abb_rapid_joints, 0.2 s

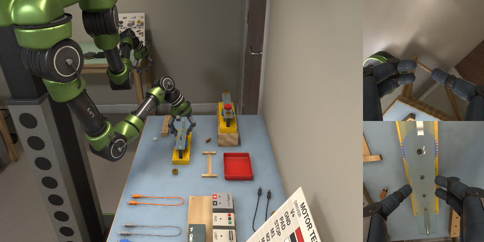R joints -60 13 99 -32 -90 -126, 373 175 87, -3 1 -100, -100 0 3, 36, tips 0 -27 145, 12 26 146, -12 26 147. L joints 95 22 94 35 -95 127, 100 759 142, 0 0 -100, 85 53 0, 22, tips 0 20 130, 12 -19 130, -12 -19 131. Torso joints 596. Base. Camera 499 -1005 851, -9 85 -51, 100 7 -5
T_ROB_R: MoveAbsJ [-59.9,13.0,98.8,-32.3,-89.7,-126.3], vmax, fine, tool0;
T_ROB_R: g_MoveTo 35.6;
T_ROB_R: Set_thumb [0.0,-26.9,145.3];
T_ROB_R: Set_index [11.5,25.8,146.2];
T_ROB_R: Set_middle [-11.5,25.8,146.6];
T_ROB_L: MoveAbsJ [94.7,22.4,94.3,35.0,-94.8,127.2], vmax, fine, tool0;
T_ROB_L: g_MoveTo 21.9;
T_ROB_L: Set_thumb [0.0,20.2,129.6];
T_ROB_L: Set_index [11.5,-18.6,130.2];
T_ROB_L: Set_middle [-11.5,-19.0,130.6];
Set_torso [596.4];
Set_base [0.0,0.0,0.0];

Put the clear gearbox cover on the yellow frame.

T_ROB_R: MoveAbsJ [-59.9,12.8,98.6,-32.3,-89.4,-126.1], vmax, fine, tool0;
T_ROB_R: g_MoveTo 21.0;
T_ROB_R: Set_thumb [0.0,-19.1,143.5];
T_ROB_R: Set_index [11.5,19.3,144.5];
T_ROB_R: Set_middle [-11.5,19.3,145.3];
T_ROB_L: g_MoveTo 22.2;
T_ROB_L: Set_thumb [0.0,20.3,129.5];
T_ROB_L: Set_index [11.5,-18.7,130.2];
T_ROB_L: Set_middle [-11.5,-19.1,130.5];
